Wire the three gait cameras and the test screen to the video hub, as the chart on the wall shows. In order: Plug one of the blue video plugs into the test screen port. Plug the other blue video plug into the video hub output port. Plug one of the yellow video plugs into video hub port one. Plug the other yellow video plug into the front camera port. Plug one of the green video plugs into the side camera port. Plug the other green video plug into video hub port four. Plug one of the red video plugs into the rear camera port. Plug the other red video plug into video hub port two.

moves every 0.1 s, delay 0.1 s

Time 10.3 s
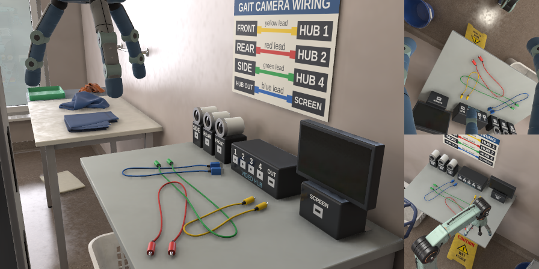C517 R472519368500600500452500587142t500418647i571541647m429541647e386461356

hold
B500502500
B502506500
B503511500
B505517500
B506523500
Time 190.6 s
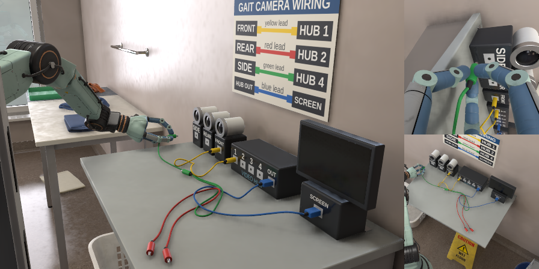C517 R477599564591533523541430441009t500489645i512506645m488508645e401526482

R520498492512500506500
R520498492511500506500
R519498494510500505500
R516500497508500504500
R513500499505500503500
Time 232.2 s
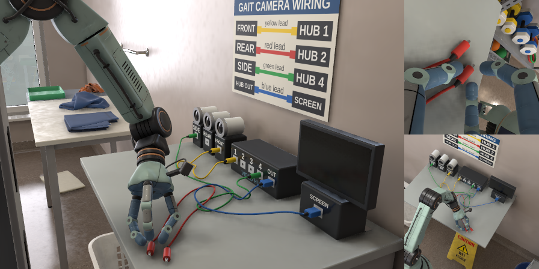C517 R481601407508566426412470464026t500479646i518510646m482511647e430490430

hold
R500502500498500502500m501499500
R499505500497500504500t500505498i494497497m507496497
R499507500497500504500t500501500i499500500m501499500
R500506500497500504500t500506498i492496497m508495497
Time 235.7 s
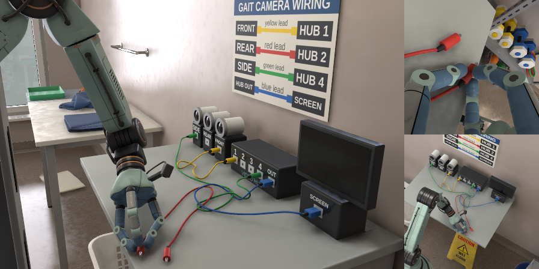C517 R475602404529556422414479453010t500485647i509505645m488508646e426488433

R489502494497489486500
R490502494497490486500t500505498i499499499m504495498
R491501495498491487500
R493502496499491488500i498499499
R495504497499492489500m505494497
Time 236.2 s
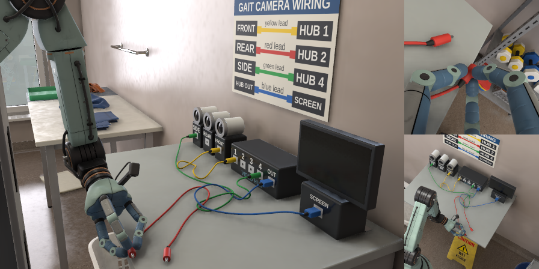C517 R470603401555543428422497438009t500485646i508504644m488508647e426490437

R497505498499494490500
R498504500500496492500
R498503500500497495500m504494497
R498502499500498497500
hold
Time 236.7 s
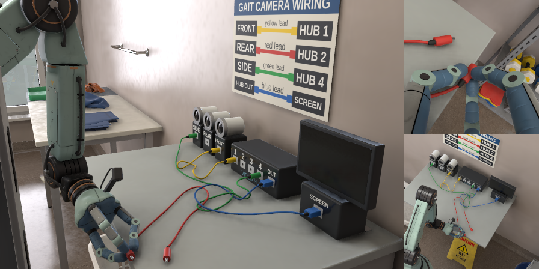C517 R469604401566535433427507432008t500485646i507504644m489507646e429495441

hold
hold
Rt500502499m502497499
R501501500t500499500m501500500
R502503500t500498500i502501500m498501500
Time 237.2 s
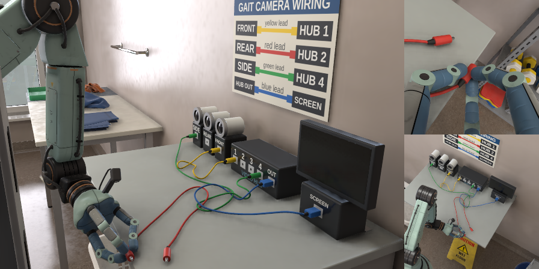C517 R469604401566535433427507432009t500484647i507504644m489508646e429496441

R502504501
R502504502
R502504502
hold
R501502500
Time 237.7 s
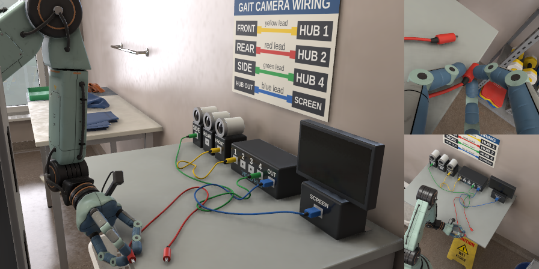C517 R470606401566535433427507432014t500483647i510505644m487508646e430498442

hold
Ri497500499
hold
Ri496499499
hold
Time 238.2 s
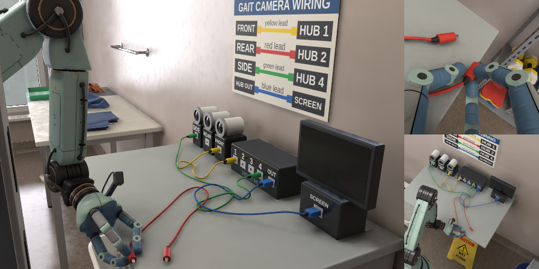C517 R470606401566535433427507432014t500482647i511506644m487508646e430498442

Rt500506500i503503502m504497500
Rt500501500
Rt500504498i498499500m504497498
Rt500510494i485491491m512492491
Rt500517491i477486485m519489486
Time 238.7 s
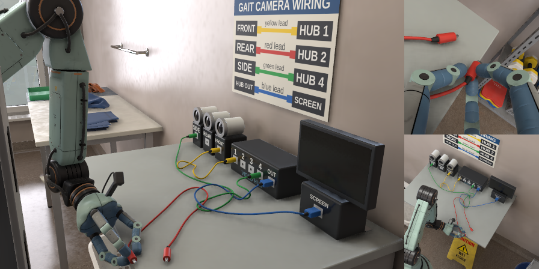C517 R470607401566535433427507432011t500485646i511506645m490507646e430498442

Rt500514492i481489486m517490488
Rt500515492i480488486m517490488
Rt500516491i477487483m519488486
Rt500518490i475485481m522487484
Rt500519489i474485479m523486482
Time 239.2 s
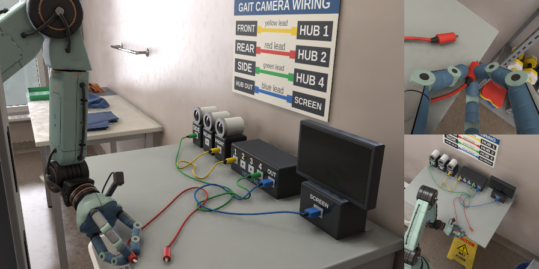C517 R470606401566535433427507432009t500486645i511506645m491506645e430498442

Rm523487483
Rm522487483
R499500500
R499498499
R498496499
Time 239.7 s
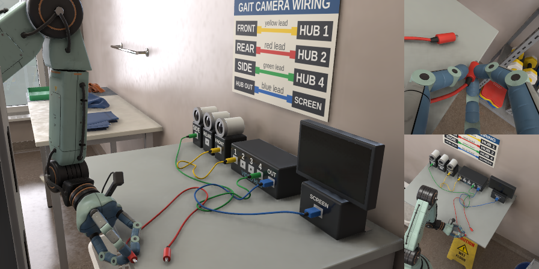C517 R470606401566535433427507432008t500487645i510506645m491506645e430497442

R497494499t501514493i479488486m516491490
R497492501499499501500t501512494i481489487m515492491
R498490503498498502500
R499489506497496504500t501513493
R500489509496495506500
